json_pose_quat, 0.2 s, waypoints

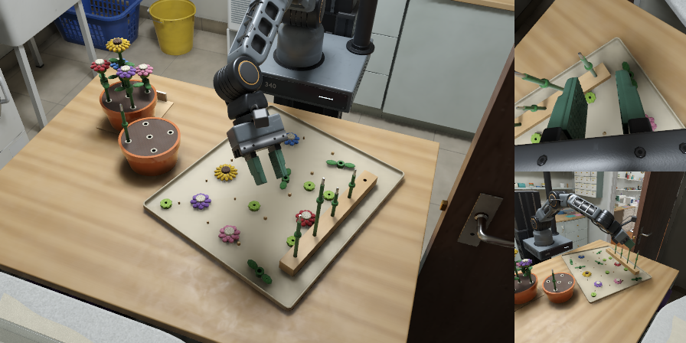R 747 137 216, 54 55 -64, 72 -69 0, 31. Base. Camera 1383 331 898, -66 -23 -71, -34 94 2
{"arm": {"position": [0.747, 0.137, 0.216], "rotation": [0.166, -0.833, -0.354, -0.392], "gripper": 0.031}, "base": [0.000, 0.000, 0.000]}

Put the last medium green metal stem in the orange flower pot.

{"arm": {"position": [0.762, 0.180, 0.209], "rotation": [0.183, -0.816, -0.386, -0.389]}}
